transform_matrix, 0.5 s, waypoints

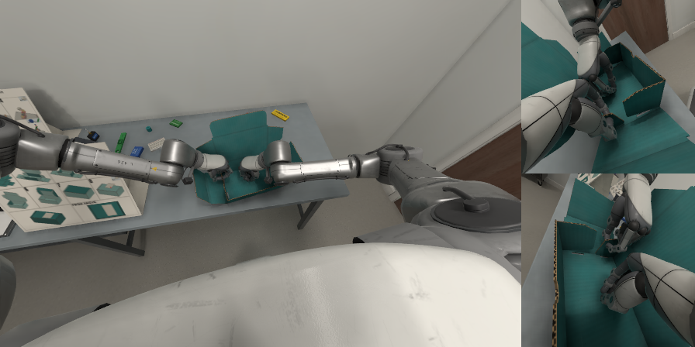R 512 -62 17, 0 0 -100, 57 82 0, 0, tips 18 44 133, 24 58 134, 6 62 134, -11 63 131. L 524 51 46, 1 0 -100, -19 98 0, 0, tips 19 -44 121, 20 -58 122, 7 -48 68, -11 -46 60. Base. Head -13 58. Camera 118 -17 683, 52 -12 -85, -23 -97 0
right matrix: -0.824 0.566 0.004 0.512 0.566 0.824 0.003 -0.062 -0.001 0.005 -1.000 0.017; gripper: 0.000; thumb: 0.018 0.044 0.133; index: 0.024 0.058 0.134; middle: 0.006 0.062 0.134; ring: -0.011 0.063 0.131
left matrix: -0.983 -0.186 0.007 0.524 -0.186 0.983 0.001 0.051 -0.007 0.000 -1.000 0.046; gripper: 0.000; thumb: 0.019 -0.044 0.121; index: 0.020 -0.058 0.122; middle: 0.007 -0.048 0.068; ring: -0.011 -0.046 0.060
base: 0.000 0.000 0.000
head: -0.234 1.008

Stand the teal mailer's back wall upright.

right matrix: -0.819 0.573 0.003 0.510 0.573 0.819 0.004 -0.066 -0.001 0.005 -1.000 0.014; gripper: 0.003; thumb: 0.017 0.043 0.134; index: 0.025 0.060 0.135; middle: 0.006 0.062 0.135
left matrix: -0.983 -0.185 0.000 0.523 -0.185 0.983 0.001 0.052 0.000 0.001 -1.000 0.036; thumb: 0.021 -0.064 0.111; index: 0.024 -0.038 0.109; ring: -0.011 -0.046 0.061
